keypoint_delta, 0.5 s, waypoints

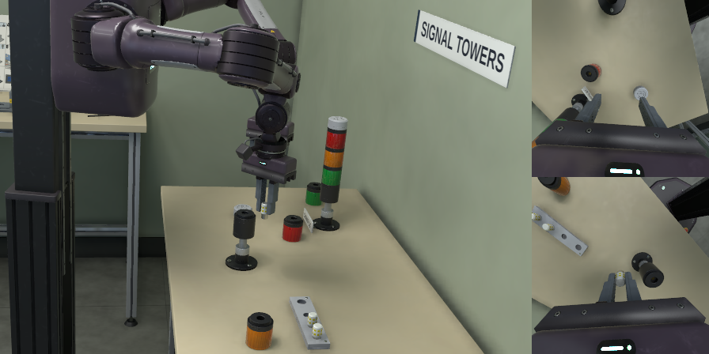R 48 601 1463, 0 100 0, -82 0 57, 16. L 52 607 1751, 0 100 -1, -92 0 39, 68. Base. Camera 1538, 3 34 94, 100 -8 0

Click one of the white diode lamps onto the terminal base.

R457496570486501510513501492 L537516645496499439501500565 B500500500
